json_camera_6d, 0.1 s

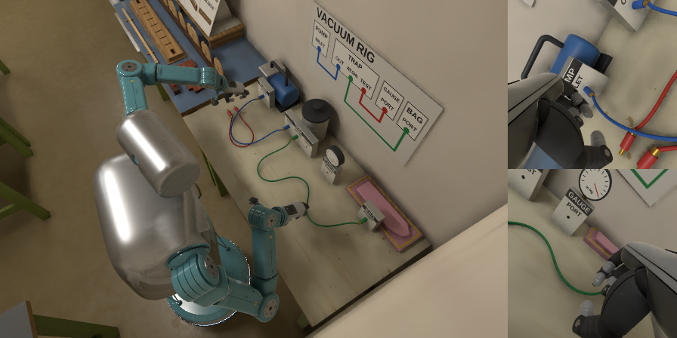R 146 171 1143, 17 44 88, 88 -46 6, 14, tips 17 26 106, 17 68 108, 6 43 74. L -76 -310 1438, -1 31 95, -95 31 -11, 13, tips 17 -27 106, 18 -67 108, 6 -43 74. Base. Camera 1179, -6 -49 -87
{"right": {"position": [0.146, 0.171, 1.143], "rotation": [-0.436, -0.769, 0.468, 0.884, -0.464, 0.060], "gripper": 0.014, "thumb": [0.017, 0.026, 0.106], "index": [0.017, 0.068, 0.108], "middle": [0.006, 0.043, 0.074]}, "left": {"position": [-0.076, -0.310, 1.438], "rotation": [0.323, 0.899, -0.296, -0.946, 0.305, -0.106], "gripper": 0.013, "thumb": [0.017, -0.027, 0.106], "index": [0.018, -0.067, 0.108], "middle": [0.006, -0.043, 0.074]}, "base": [0.000, 0.000, 0.000]}

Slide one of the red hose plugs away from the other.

{"right": {"position": [0.146, 0.172, 1.143], "rotation": [-0.436, -0.770, 0.466, 0.884, -0.464, 0.060], "gripper": 0.014, "thumb": [0.017, 0.026, 0.106], "index": [0.018, 0.068, 0.108], "middle": [0.006, 0.043, 0.073]}, "left": {"position": [-0.076, -0.309, 1.437], "rotation": [0.323, 0.899, -0.294, -0.946, 0.306, -0.106], "gripper": 0.013, "thumb": [0.018, -0.027, 0.106], "index": [0.017, -0.068, 0.107], "middle": [0.006, -0.044, 0.074]}, "base": [-0.010, -0.040, 0.045]}
